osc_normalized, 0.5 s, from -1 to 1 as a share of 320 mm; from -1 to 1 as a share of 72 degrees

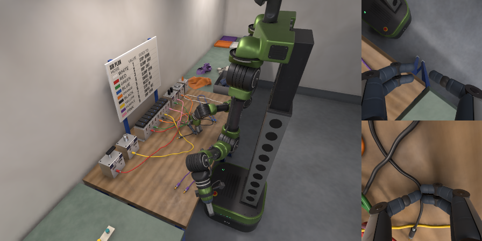R 361 82 1, 1 0 -100, -95 31 0, 0, tips 0 -9 130, 12 6 131, -12 6 131. L 84 618 103, -14 -10 -98, -57 82 0, 26, tips 0 22 130, 12 -21 131, -12 -21 131. Base. Camera -23 1097 969, 34 -71 -62, -91 -41 -3

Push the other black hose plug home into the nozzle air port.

[-0.205, -0.018, 0.001, -0.004, -0.003, 0.126, 1.00, 0.000, 0.000, 0.000, 0.000, 0.000, 0.000, 0.000, 0.000, 0.000, 0.000, 0.000, 0.000, 0.000, 0.000, 0.000, 0.58, 0.000, 0.000, 0.000, 0.000, 0.000, 0.000, 0.000, 0.000, 0.000, 0.000, 0.000, 0.000]
